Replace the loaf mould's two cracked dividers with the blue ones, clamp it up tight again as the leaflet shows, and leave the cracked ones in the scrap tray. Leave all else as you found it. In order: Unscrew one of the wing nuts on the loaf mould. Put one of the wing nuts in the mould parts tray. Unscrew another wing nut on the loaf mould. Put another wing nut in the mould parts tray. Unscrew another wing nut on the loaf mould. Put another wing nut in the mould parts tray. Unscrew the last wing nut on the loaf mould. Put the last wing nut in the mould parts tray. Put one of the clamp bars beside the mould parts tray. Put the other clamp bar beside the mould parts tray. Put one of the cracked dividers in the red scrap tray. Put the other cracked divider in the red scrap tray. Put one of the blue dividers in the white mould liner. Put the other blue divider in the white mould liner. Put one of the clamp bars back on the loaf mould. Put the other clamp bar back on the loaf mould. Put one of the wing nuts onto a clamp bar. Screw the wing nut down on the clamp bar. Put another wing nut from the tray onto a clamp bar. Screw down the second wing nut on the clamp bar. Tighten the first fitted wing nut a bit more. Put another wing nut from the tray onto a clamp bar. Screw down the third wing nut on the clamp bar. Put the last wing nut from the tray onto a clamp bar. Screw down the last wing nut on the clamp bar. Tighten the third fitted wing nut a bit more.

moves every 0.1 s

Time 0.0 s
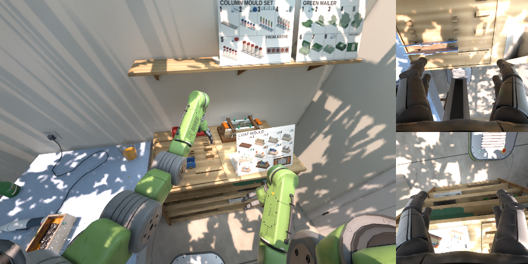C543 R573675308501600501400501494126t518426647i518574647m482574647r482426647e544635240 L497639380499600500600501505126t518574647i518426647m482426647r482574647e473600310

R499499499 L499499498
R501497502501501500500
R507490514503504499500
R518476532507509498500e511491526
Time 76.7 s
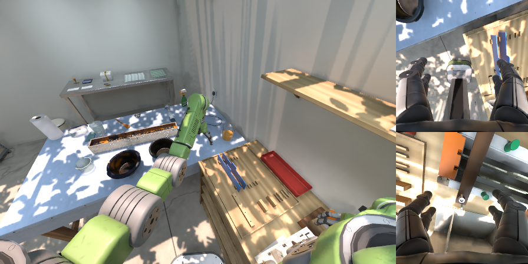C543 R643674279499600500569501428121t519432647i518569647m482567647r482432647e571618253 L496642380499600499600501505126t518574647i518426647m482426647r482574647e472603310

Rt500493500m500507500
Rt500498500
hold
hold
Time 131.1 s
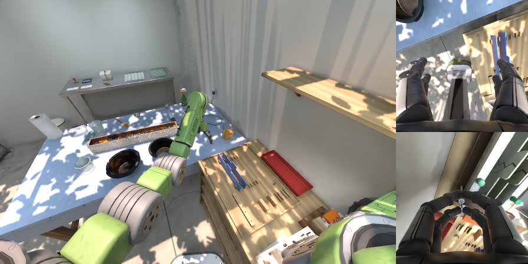C543 R674673292500600501438500422002t519490645i518508645m482508645r482490645e602608265 L496640380499600499600501505126t518574647i518426647m482426647r482574647e472602311

Rt500498500i500502500m500502500r500498500
Rt500496500i500504500m500504500r500496500
Rt500491501i500510501m500510501r500491501
Ri500510501m500510501r500491501
Rt500494501i500508501m500508501
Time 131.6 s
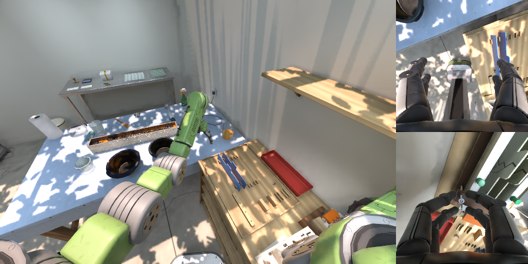C543 R674673292499600500438500422018t519482646i518516646m482516645r482483646e602608265 L496640380499600499600501505126t518574647i518426647m482426647r482574647e472602311

Rt500497501i500505501
Rm500502501
Rr500499500
R499499498500512500500
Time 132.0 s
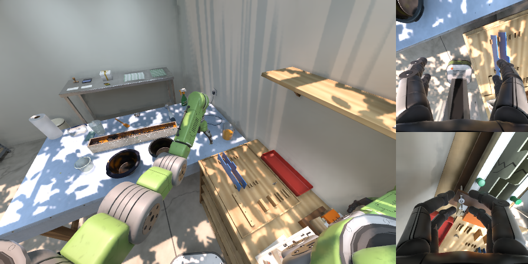C543 R674673292499600500437500423025t519479647i518521647m482521647r482480646e602608265 L496640380499600499600501505126t518574647i518426647m482426647r482574647e472602311

R499499498500530500500
R499498499500545499500
R498499499500552499500
R498499499500556500500
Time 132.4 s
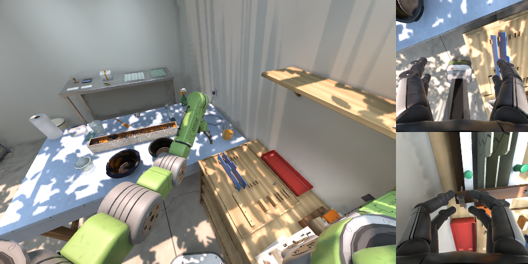C543 R674673292501600500403501477025t519479647i518521647m482521647r482479646e601611265 L496640380499600499600501505126t518574647i518426647m482426647r482574647e472602311

R498499499500557500500
R499498499500558500500
R499499499500558500500
R499499499501558500500
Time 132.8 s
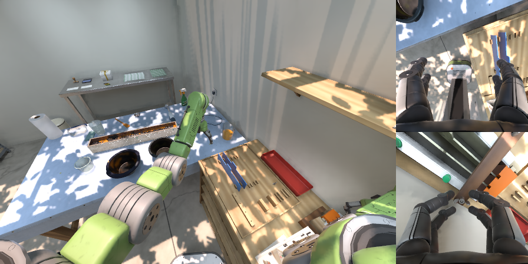C543 R674673292501600500418501557025t519479647i518521647m482521647r482479646e602614265 L496640380499600499600501505126t518574647i518426647m482426647r482574647e472602311

R499499499500558500500
R499499498500557500500
R499498499500557500500
R499499499500558500500
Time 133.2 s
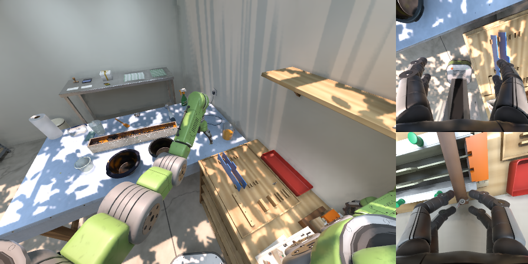C543 R674673292500600499487501599025t519479647i518521647m482521647r482479646e602617265 L496640380499600499600501505126t518574647i518426647m482426647r482574647e472602311

R499499499500558500500
R498499499500554500500
R499498498500548499500
R499498498500532499500
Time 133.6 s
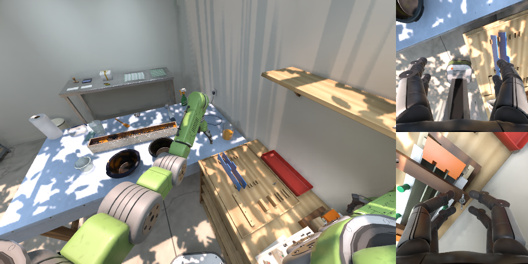C543 R674673292500600499557501582025t519479647i518521647m482521647r482479646e602619265 L496640380499600499600501505126t518574647i518426647m482426647r482574647e472602311

R499499499500514500500
R499499499
hold
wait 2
Rt500504500i500496500m500496500r500503500
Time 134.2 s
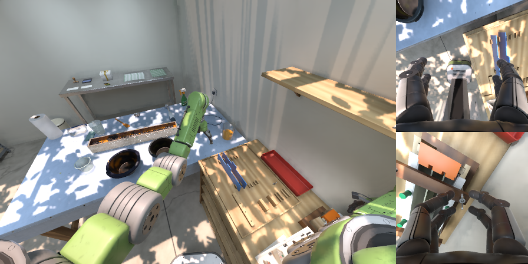C543 R674673292500600499562501579025t519479647i518521647m482520647r482479646e602620265 L496640380499600499600501505126t518574647i518426647m482426647r482574647e472602311

Rt500505500i500495500m500495500r500509500
Rt500505500i500495500m500495500r500510500
Rt500505500i500495500m500495500r500505500
Rt500505500i500495500m500495500r500504500
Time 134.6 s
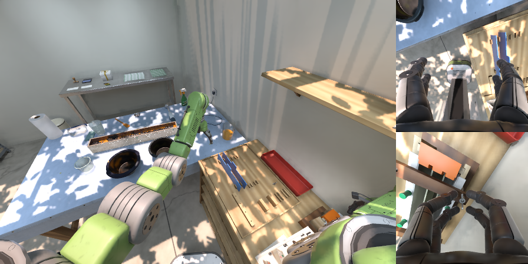C543 R674673292500600499561501579013t519486647i518515647m482515647r482488647e602620265 L496640380499600499600501505126t518574647i518426647m482426647r482574647e472602311

Rt500501499i500498499m500498499
Rt500510496i500485494m500485494r500516494
Rt500501500i500498500m500498500r500501500
Rt500509497i500488495m500488495r500512494
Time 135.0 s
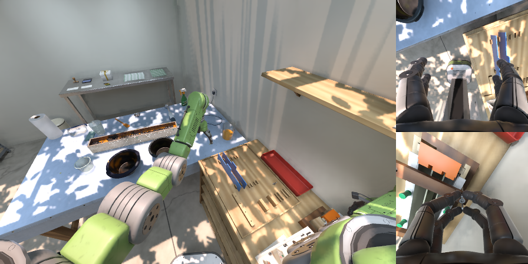C543 R674673292500600499561501579002t519491645i518509645m482509645r482492646e602620265 L496640380499600499600501505126t518574647i518426647m482426647r482574647e472602311

Rt500513493i500480489m500479489r500521488
R498499499500495500500t500512494i500482490m500481490r500519489
R498498499501479500500t500507496i500487494m500487493r500514493
R498498499501462500500t500506497i500489495m500489495r500512494
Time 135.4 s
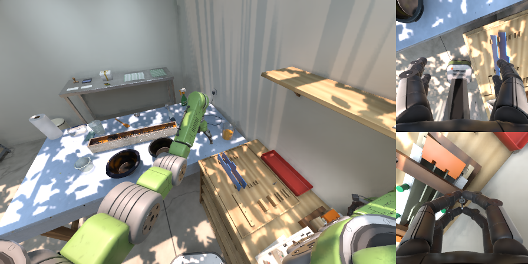C543 R674673292500600499545500589000t519493644i518508644m482507644r482494645e602619265 L496640380499600499600501505126t518574647i518426647m482426647r482574647e472602311

R498498499500451500500t500505498r500511495e501491501
R498498499500445500500m500489495
R498498499500443500500i500490495
R498498498500442500500i500491496m500491496r500510495
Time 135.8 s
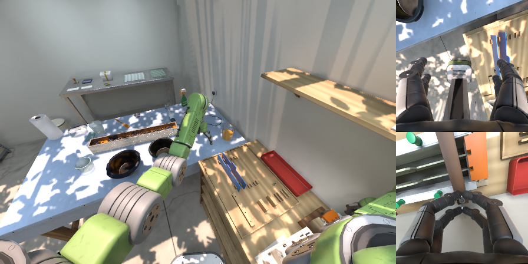C543 R674674292501600500468501595000t519493645i518508644m482507645r482494645e602618265 L496641380499600499600501505126t518574647i518426647m482426647r482574647e472602310

R498498498500442500500t500504498i500492497r500509496
R498498498500442500500i500493497m500492497r500508496
R498498498500442500500m500493497
R498498498500442500500t500503498e500490501
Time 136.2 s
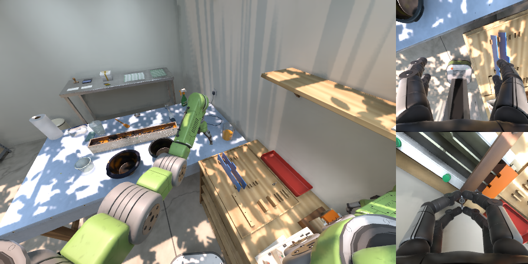C543 R674674292500600500408500540000t519492645i518508645m482507645r482493645e602616264 L496641380499600499600501505126t518574647i518426647m482426647r482574647e472603310

R498498498500443500500i500493497m500494497 Le501501501
R498498497501442500500m500493497e501490501
R498498497500442500500t500506498i500491496m500491496r500511495
R499498498500444499500t500509496i500487494m500487494r500515492
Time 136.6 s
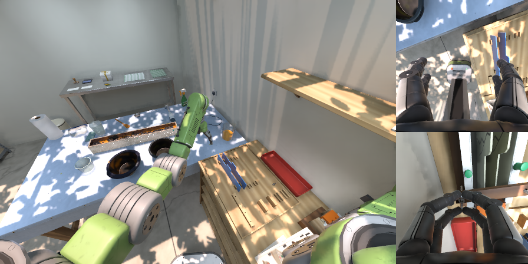C543 R674675292500600500409500459000t519492645i518507644m482507644r482493645e601612264 L496641380499600499600501505126t518574647i518426647m482426647r482574647e472603310

R499498498500449499500t500511495i500485492m500485492r500518490
R499498498500459500500t500509496i500486493m500487493r500516492
R499498498500476500500t499508496i500488494m500489494r500514493
Rt499507497i500489495m500490495r500513494
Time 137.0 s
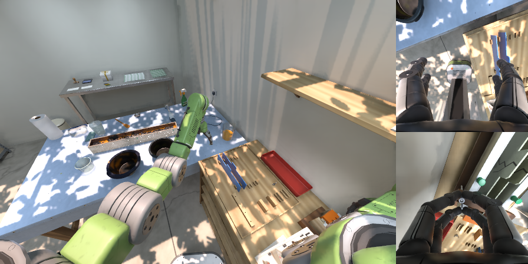C543 R674675293500600501438500421000t519493645i518507644m482507644r482493645e602610265 L496641380499600499600501505126t518574647i518426647m482426647r482574647e472603310

Rt499506497i500490495m500491496r500512494
Rt500506497
R499497498t500504498i500493497m500494497r500508496
Rt500501499i500498499m500498499r500502499
Rt500499500i500501500m500501500r500499500
Rt500499500i500502500m500501500r500499500
R499498498t500499500i500502500m500502500r500498500
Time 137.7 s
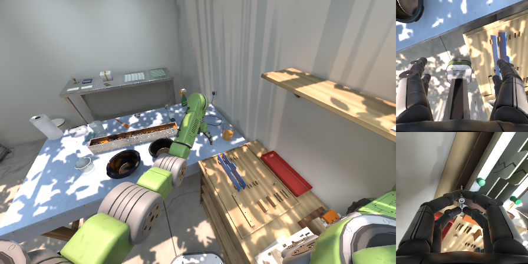C543 R674674292500600501438500421002t518491645i518509645m482508645r482491645e601610264 L496641380499600499600501505126t518574647i518426647m482426647r482574647e472603310

Rt500498500i500502500m500502500r500498500
Rt500493500i500508500m500508500r500492500
Rt500491501i500509501m500510501r500490501
Rt500492501i500509501
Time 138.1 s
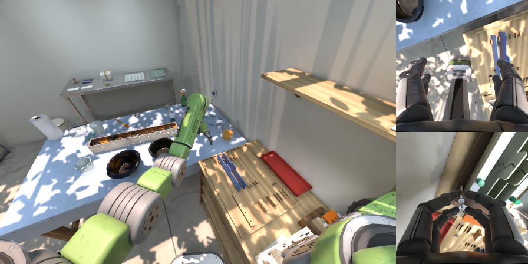C543 R674674292500600501438500421014t518485645i518515645m482514645r482485645e602610265 L496641380499600499600501505126t518574647i518426647m482426647r482574647e472603311

Rt500495501i500506502m500506502
R499499499500505500500
R499499499500521500500m500502501
R498499498500538500500r500499500
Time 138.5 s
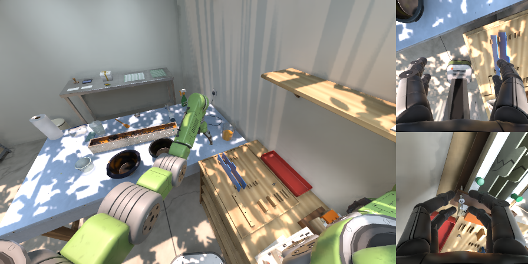C543 R674674292500600500434500425024t518480646i518520646m482520647r482480646e602611265 L496641380499600499600501505126t518574647i518426647m482426647r482574647e472603310

R498499498500550500500
R499499499500555500500
R499498499500557500500
R499498499500558499500
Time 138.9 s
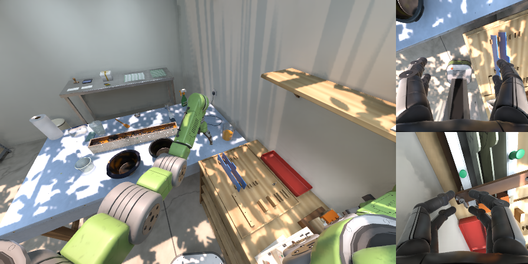C543 R674674292500600500400500498025t518480646i518521647m482520647r482479646e602614265 L496641380499600499600501505126t518574647i518426647m482426647r482574647e472603311

R499499499500558499500
R498499499500558500500
R498498499500557500500
R499499499500557500500
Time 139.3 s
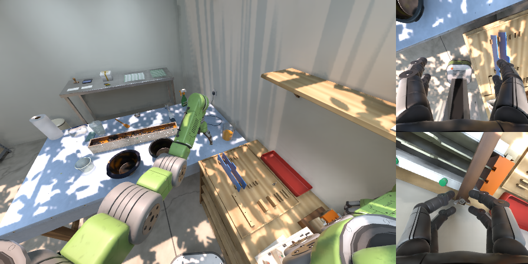C543 R674674292501600500432501573025t518480646i518521647m482520647r482479646e602617265 L496641380499600499600501505126t518574647i518426647m482426647r482574647e472603310

R499499499501557500500
R499499499501558500500
R499499498500557500500
R499498498500556500500
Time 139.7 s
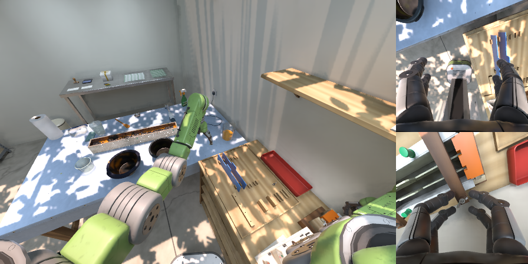C543 R674674292500600499508501600025t518480646i518521647m482520647r482479646e602619265 L496641380499600499600501505126t518574647i518426647m482426647r482574647e472603310

R499498499500551500500
R499499499500541500500
R498499499500523500500
hold
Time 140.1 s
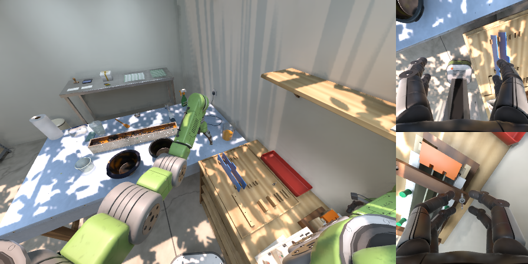C543 R674674292500600499561501579025t518480646i518521647m482520647r482479646e602621265 L496641380499600499600501505126t518574647i518426647m482426647r482574647e472603310

hold
Ri500499500m500499500
Rt500506500i500495500m500495500r500506500
Rt500510500r500510500
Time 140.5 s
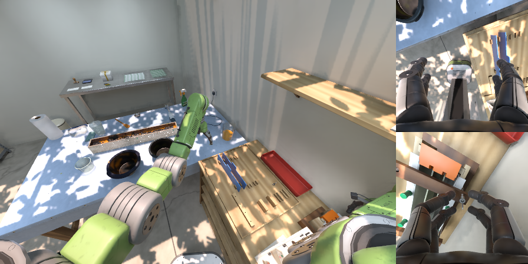C543 R674674292500600499562501579020t518483646i518518647m482518647r482482646e602621265 L496641380499600499600501505126t518574647i518426647m482426647r482574647e472603310

Rt500504500i500495500m500495500
Rt500504500i500495500m500495500r500504500
Rt500502500i500495500m500495500r500502500
Rt500506498i500492497m500492497r500507497
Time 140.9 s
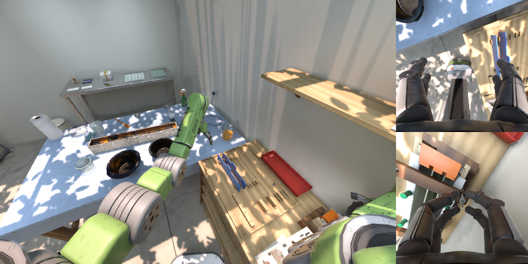C543 R674674292500600499561501579008t518488646i518513647m482513647r482488646e602621265 L496641380499600499600501505126t518574647i518426647m482426647r482574647e472603310

Rt500500501i500499500m500499500r500500501
Rt500505498i500492497m500491497r500508497
R499499499500488500500t500513494i500480490m500480490r500518491
R499499499500470500500t500499501i500501501m500501501r500498501
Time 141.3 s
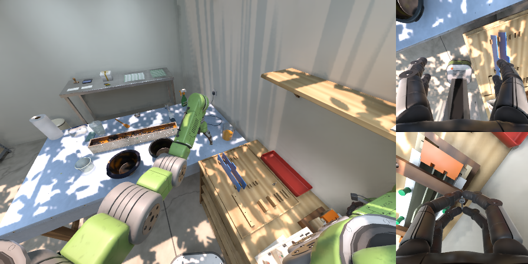C543 R674674292500600499552501586000t518493645i518508645m482507645r482493645e602620265 L496641380499600499600501505126t518574647i518426647m482426647r482574647e472603310

R499498498500455500500m500504502r500496502
R499498498500447500500t500495502i500504502m500505502r500496502
R498499498500443500500i500502501r500497501
R499500499501442500500t500499500m500501500e500491500
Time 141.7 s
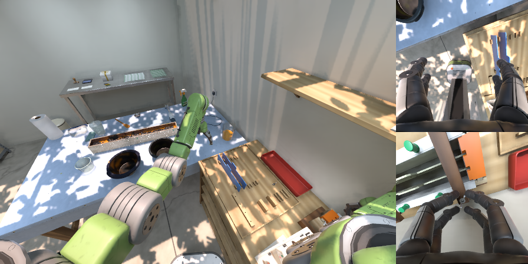C543 R674674292501600499478501597010t518488647i518514648m482512647r482487647e602619265 L496641380499600499600501505126t518574647i518426647m482426647r482574647e472603310

R499500499501442500500t500501500
R499499499500443500500i500497500m500499500r500502500
R499499498500443499500i500496499r500503499
R499498499500442499500r500504499
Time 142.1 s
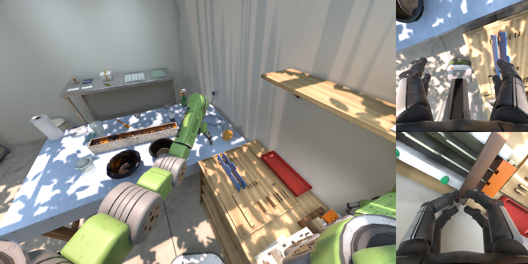C543 R674675292501600500413500550009t518489647i518514648m482511647r482485648e602616265 L496642380499600499600501505126t518574647i518426647m482426647r482574647e472603310

R498498499500442500500i500495498r500506498
R498498499500442500500i500496498
R498498499500442500500i500499500r500503499
R498499498500442500500i500501500r500500499
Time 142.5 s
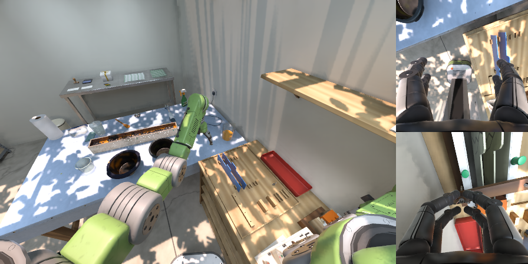C543 R674675292500600501405500468004t518489647i518510646m482511647r482490646e602614265 L496642380499600499600501505126t518574647i518426647m482426647r482574647e472603310

R499499499500447500500r500499500
R499499499500452500500
R499498499500468500500
R499498499501485500500
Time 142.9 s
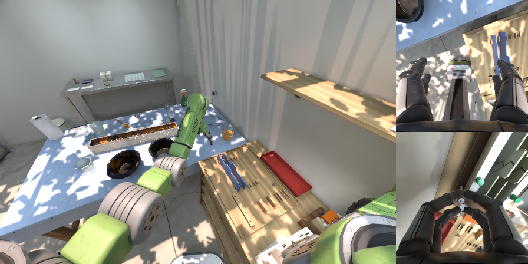C543 R674675292499600500438500422005t518489647i518511647m482510647r482490646e602611265 L496642380499600499600501505126t518574647i518426647m482426647r482574647e472603310

hold
hold
Rt500499500i500501500m500501500r500499500
Rt500492500i500506500m500508500r500493500
Rt500487499i500510500m500514499r500490500
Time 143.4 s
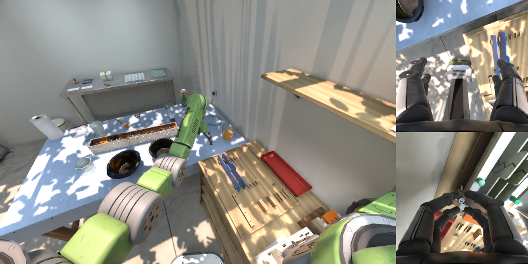C543 R674675293499600501438500421012t519486647i518513646m482513646r482487646e602611265 L496642380499600499600501505126t518574647i518426647m482426647r482574647e472603310

Rt500486499m500515499
hold
Rt500499500m500502500
Rt500503501m500497501
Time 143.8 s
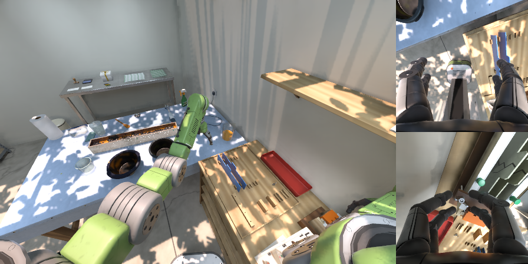C543 R674675293499600501438500421029t519476646i518521647m482525646r482480646e602611265 L496642380499600499600501505126t518574647i518426647m482426647r482574647e472603310

Rt500504501
hold
hold
R498499498500501499500
R498499498500513499500
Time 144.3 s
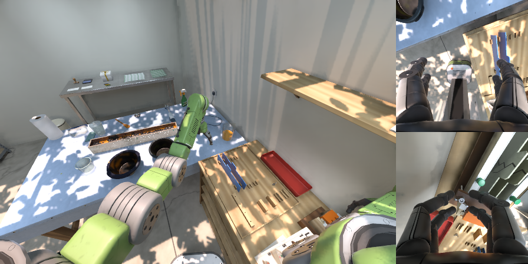C543 R674675292500600501438501422026t519479647i518521647m482521647r482479646e601612264 L496642380499600499600501505126t518574647i518426647m482426647r482574647e472603310

R499499499500530500500
R499499499500545500500
R499499499500553500500
R499499499500556500500
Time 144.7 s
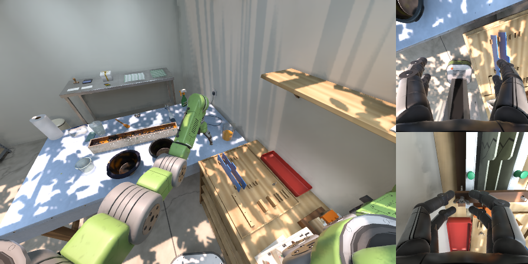C543 R674675292500600501405501468026t519479647i518521647m482521647r482479646e601614264 L496642380499600499600501505126t518574647i518426647m482426647r482574647e472603310

R499499499500557500500
R499499499500558500500
R498499499500558500500
R499498499500557500500
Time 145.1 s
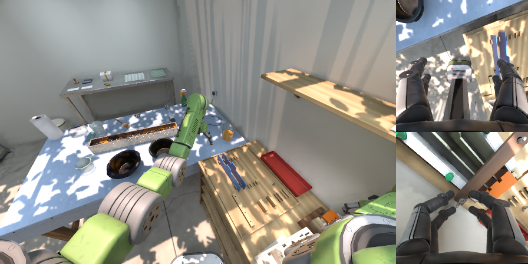C543 R675675292501600500408501539026t519479647i518521647m482521647r482479646e602617265 L496642380499600499600501505126t518574647i518426647m482426647r482574647e472603310

R499499499500557500500
R499499498500558500500
R498499498500558500500
R499498499500558500500
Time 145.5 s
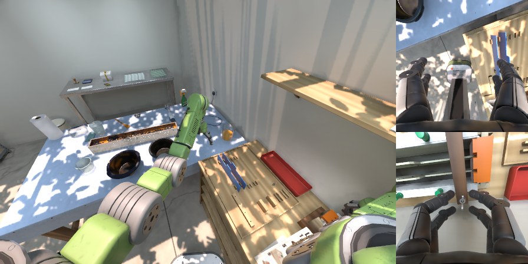C543 R674675292501600499477501597026t519479647i518521647m482521647r482479646e602619265 L496642380499600499600501505126t518574647i518426647m482426647r482574647e472603310

R499498499501557500500
R499499499501554500500
R498499498500548500500
R498498499500532500500
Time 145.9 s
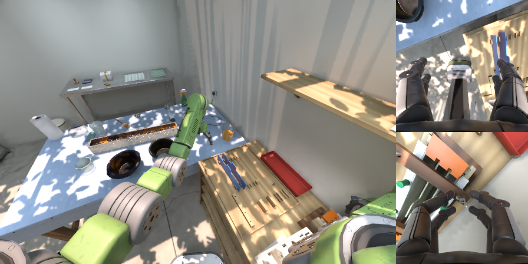C543 R674675292500600499552501586026t519479647i518521647m482521647r482479646e602621265 L496642380499600499600501505126t518574647i518426647m482426647r482574647e472603310

R499498499500514500500
hold
hold
Rt500501500i500499500m500499500
Rt500505500i500493500m500493500r500506500
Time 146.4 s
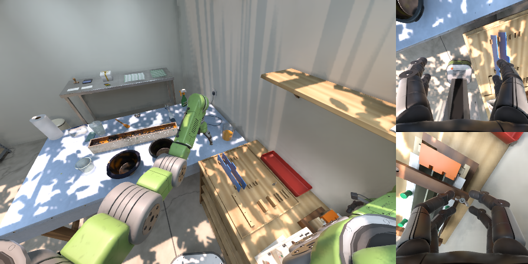C543 R674675292500600499562501579026t519479647i518521647m482521647r482479646e602621265 L496642380499600499600501505126t518574647i518426647m482426647r482574647e472603310

Rt500505500i500490500m500490500r500510500
Rt500505500i500495500m500495500r500504500
Rt500505500i500495500m500494500r500505500
Rt500505500r500503500
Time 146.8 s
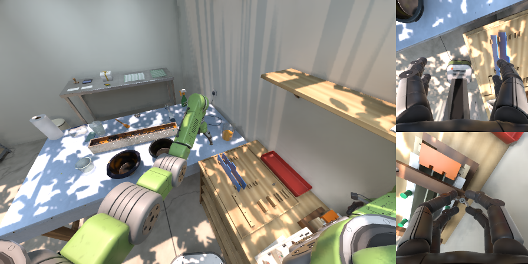C543 R674675292500600499562501579013t519485647i518513647m482514647r482486646e602621265 L496642380499600499600501505126t518574647i518426647m482426647r482574647e472603310

Rt500509496i500486494m500485494r500514494
Rt500519490i500472485m500473485r500527486
Rt500513494i500481491m500481491r500519491
R499499499500487499500t500508497i500489495m500487494r500514494
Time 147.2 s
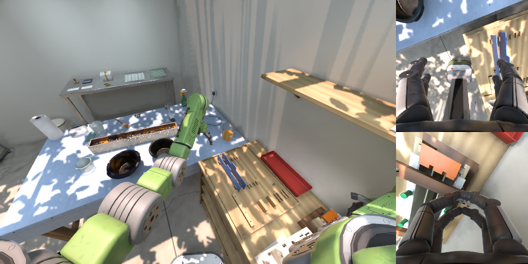C543 R674675292500600499562501579000t519492644i518503643m482505644r482495643e602621265 L496642380499600499600501505126t518574647i518426647m482426647r482574647e472603310

R499499499500470499500t500495503i500508504m500506503r500494503
R498499498500507500500t500497501i500503502m500501501r500498501
R499499498500523501500t500503499i500495498m500494497r500507498
Rt500511495i500485492m500485492r500516492
